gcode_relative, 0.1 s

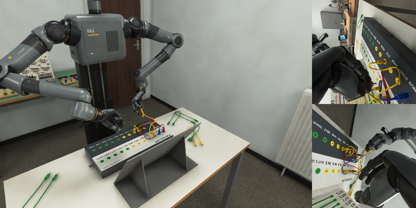R 395 -86 222, 51 54 -67, -72 69 0, 24, tips 17 27 123, 25 67 125, 6 67 124, -13 40 67. L 255 143 158, 72 1 -70, -3 100 -2, 1, tips 17 -36 123, 24 -49 123, 6 -57 125, -14 -42 57. Base. Camera 1104 -448 763, -68 57 -46, 63 77 2

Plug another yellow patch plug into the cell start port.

T1 G91 G1 X0.0 Y0.0 Z0.0 A0.0 B0.0 C0.0 S24.2
T2 G91 G1 X2.6 Y-3.8 Z-6.8 A0.0 B-0.1 C0.1 S0.0
